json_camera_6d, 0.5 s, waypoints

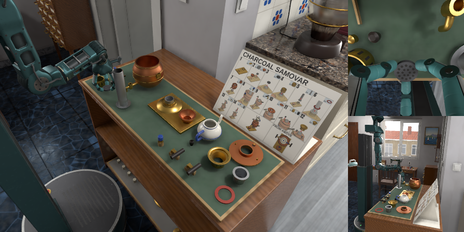R -332 -145 1241, 0 74 67, 16 66 -73, 38, tips 0 -27 152, 24 14 152, -24 14 152. Base. Camera 778, 0 -74 -67
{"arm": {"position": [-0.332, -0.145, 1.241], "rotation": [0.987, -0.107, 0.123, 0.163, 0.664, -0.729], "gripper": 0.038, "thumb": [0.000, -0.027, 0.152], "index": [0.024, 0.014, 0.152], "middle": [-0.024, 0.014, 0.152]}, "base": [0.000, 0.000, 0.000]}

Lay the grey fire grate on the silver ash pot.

{"arm": {"position": [-0.321, -0.150, 1.235], "rotation": [0.988, -0.103, 0.113, 0.153, 0.664, -0.732], "gripper": 0.023, "thumb": [0.000, -0.016, 0.148], "index": [0.010, 0.006, 0.146], "middle": [-0.011, 0.007, 0.146]}, "base": [0.000, 0.000, 0.000]}
